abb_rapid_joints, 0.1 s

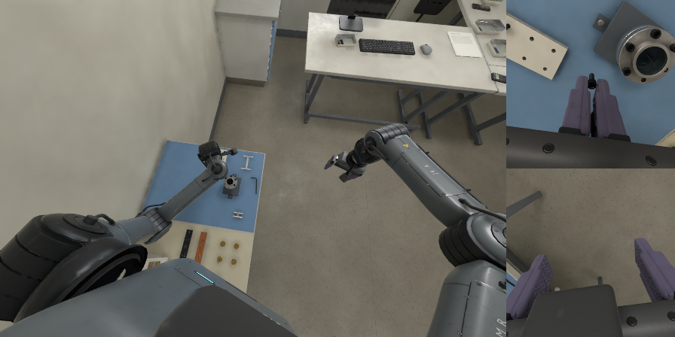R joints 84 21 -111 62 -67 6 134, 587 -195 232, 0 0 -100, 0 -100 0, 94. L joints -3 15 -17 102 72 -103 76, 372 300 142, 1 1 -100, -77 -64 -1, 9. Torso joints 648. Base. Camera 207 25 933, 29 16 -94, 47 -88 0
T_ROB_R: MoveAbsJ [84.2,20.7,-111.0,62.2,-67.0,5.7,133.6], vmax, fine, tool0;
T_ROB_R: g_MoveTo 94.0;
T_ROB_L: MoveAbsJ [-2.9,14.7,-16.8,101.8,71.7,-103.5,76.3], vmax, fine, tool0;
T_ROB_L: g_MoveTo 8.9;
Set_torso [647.9];
Set_base [0.0,0.0,0.0];

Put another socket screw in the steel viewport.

T_ROB_L: MoveAbsJ [-8.5,17.8,-21.1,110.6,66.5,-104.7,93.6], vmax, fine, tool0;
T_ROB_L: g_MoveTo 0.0;
Set_base [-0.2,0.0,0.0];
